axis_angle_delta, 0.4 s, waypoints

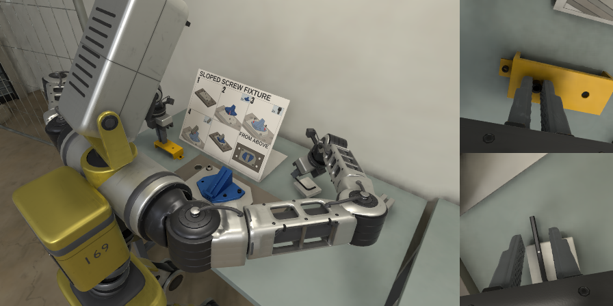R 562 -155 54, 18 47 -87, 93 -36 0, 30. L 387 365 44, 0 0 -100, 2 -100 0, 11. Base. Camera -119 -455 713, 58 52 -63, 66 -75 -1

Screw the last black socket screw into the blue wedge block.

left position: 0.0 0.0 1.8; gripper: 0.0
base: 0.0 0.0 0.0
